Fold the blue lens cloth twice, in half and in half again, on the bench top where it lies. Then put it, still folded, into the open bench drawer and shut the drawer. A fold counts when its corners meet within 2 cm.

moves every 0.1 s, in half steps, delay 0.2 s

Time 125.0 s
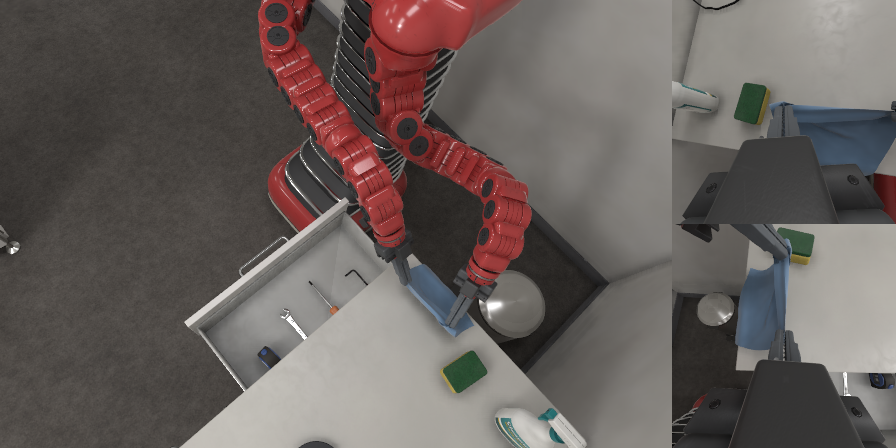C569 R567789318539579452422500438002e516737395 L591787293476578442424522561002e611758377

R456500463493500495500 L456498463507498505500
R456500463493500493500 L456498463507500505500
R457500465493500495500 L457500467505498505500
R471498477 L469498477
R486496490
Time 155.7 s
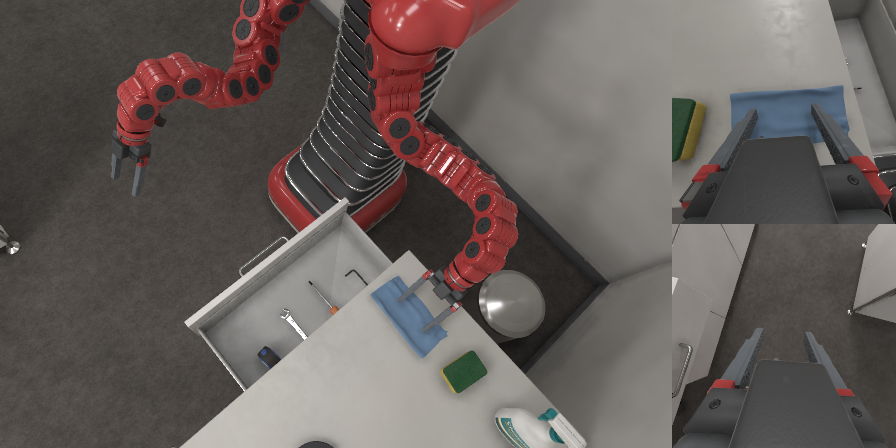C569 R395785375469586459423503564060e455752421 L574805302449575458436500577080e608769377

R391498590504528499500e420490550 L500516502
R400498586504526499500 L500514502
R428496562502520502500 L500510502
hold
R492498510
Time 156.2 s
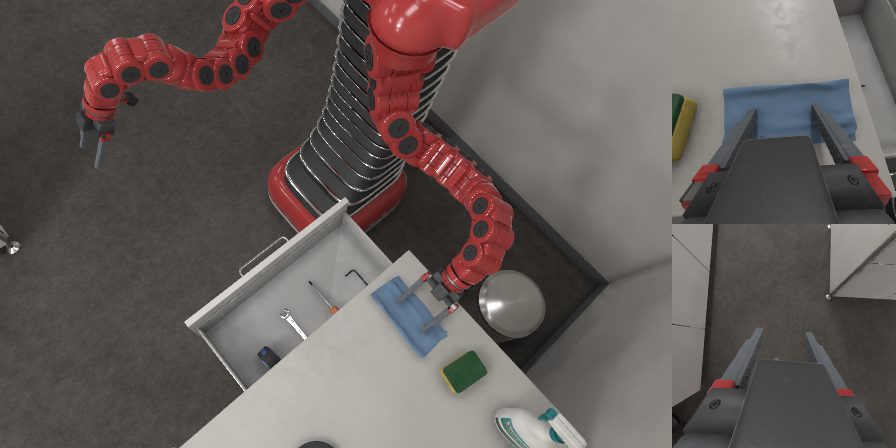C569 R372785393462587469438501579060e438750431 L574809302448574457436500577080e607772378

R500498502500500500500 L502502502
hold
hold
L500502502500500500497
hold
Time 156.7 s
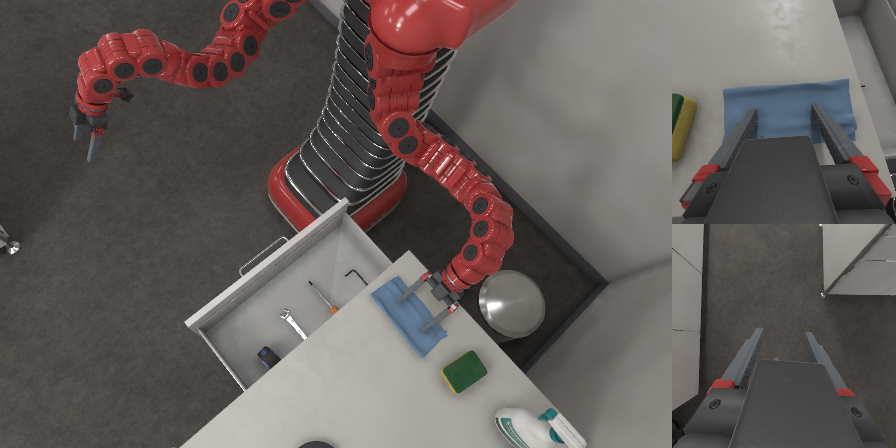C569 R369785396461587471440500580060e435750433 L574809302448574457436500577080e607773378

hold
L500502502500500498497
hold
L502502502502500498497
hold
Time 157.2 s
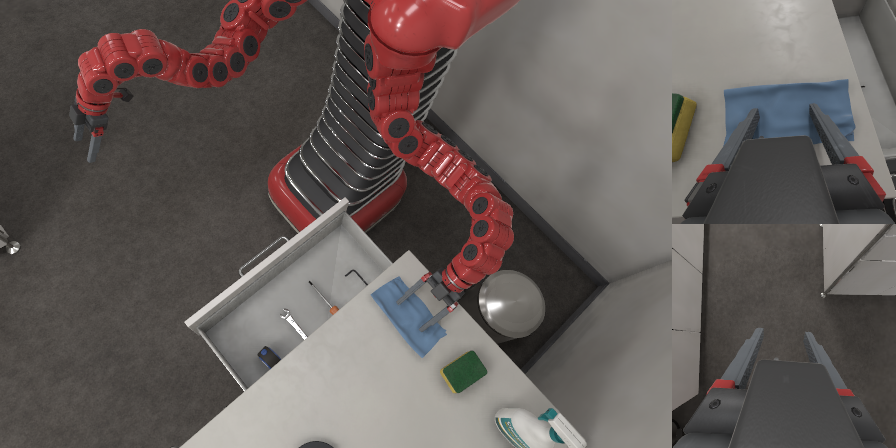C569 R369785396461587471440500580060e435750433 L574809302448574457436500577074e607773379

L502502502500500498497
hold
L500502502500500500497
hold
L502502500502500498497
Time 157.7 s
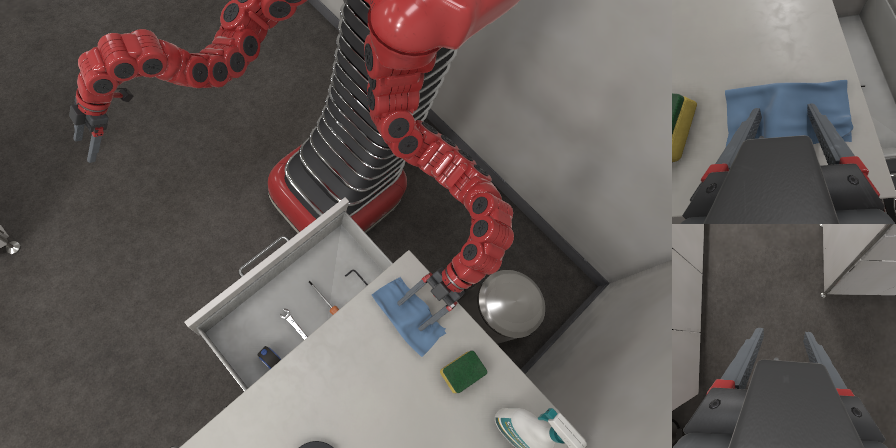C569 R369785396461587471440500580060e435750433 L574809302448574457437500577066e607773379

hold
L500502502500500498497
hold
L500502502500500500497
hold
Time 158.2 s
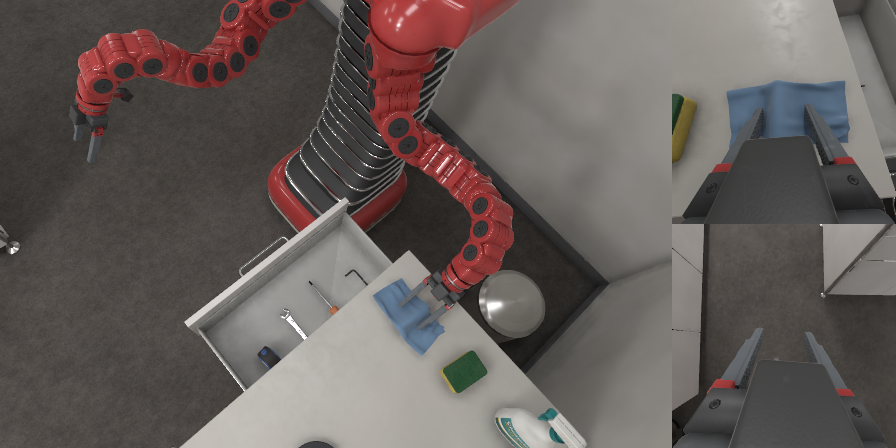C569 R369785396461587471440500580060e435750433 L574809302448574457437500577060e607773378

L502502500500500500497
hold
L502502502500498498497
hold
L500502502502500498497
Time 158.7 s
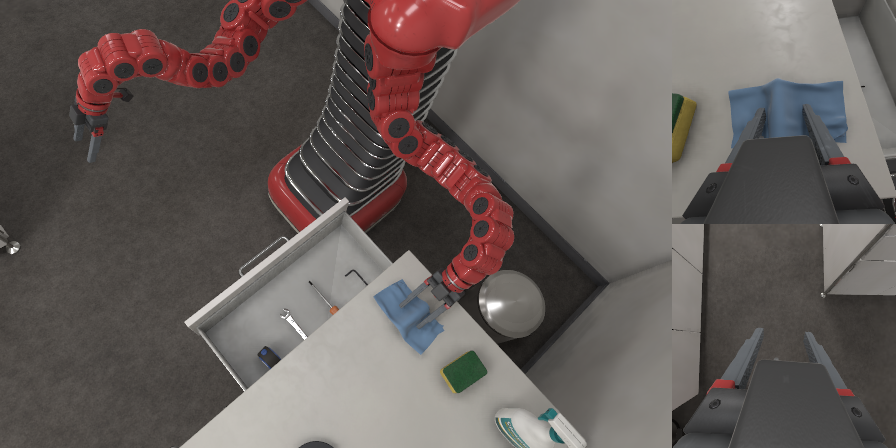C569 R369785396461587471440500580060e435750433 L574809302447574457437500577052e607773378

hold
L500502502500500500497
hold
L502502502500500500497
hold
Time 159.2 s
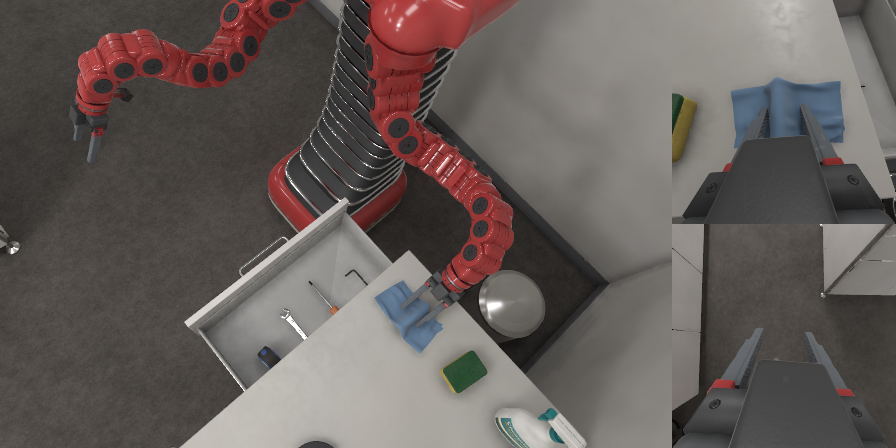C569 R369785396461587471440500580060e435750433 L574809302448574457436500577046e607773378

L502502502502500498497
hold
L500502502500500498497
hold
L500502502500500500497
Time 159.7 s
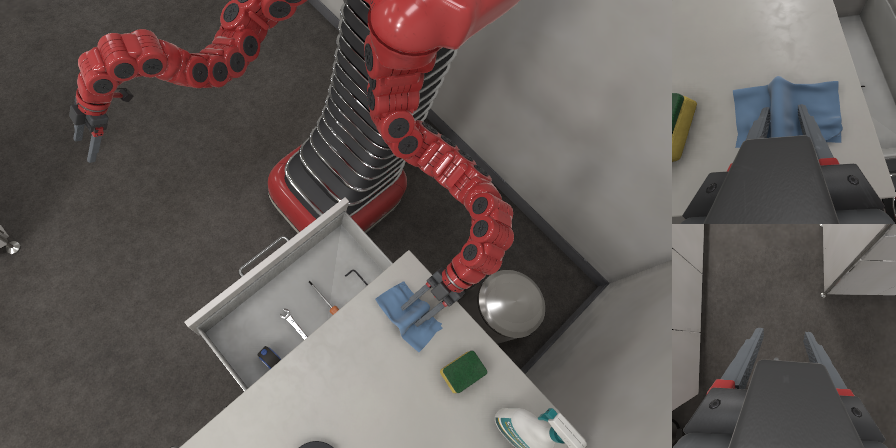C569 R369785396461587471440500580060e435750433 L574809302448574457436500577037e607773378

hold
L502502502502500500497
hold
L502502500500500498497
hold
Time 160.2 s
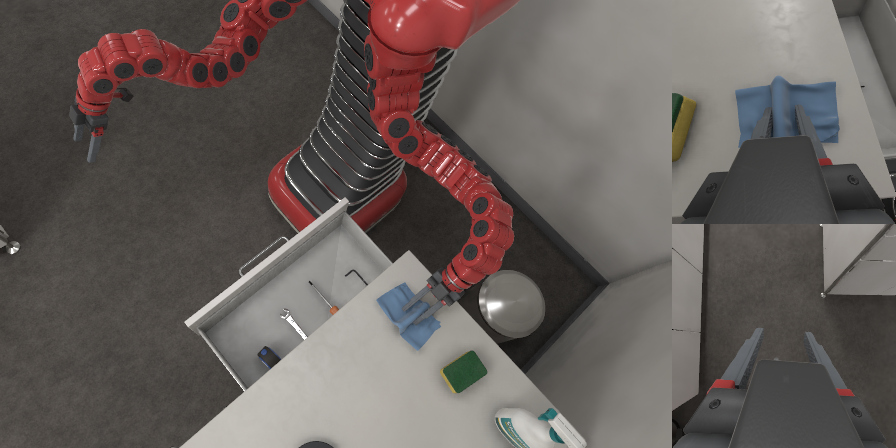C569 R369785396461587471440500580060e435750433 L574809302448574458436499577032e607773378

L500502502500500498497
hold
L500502502502500500497
hold
L502502502500500500497
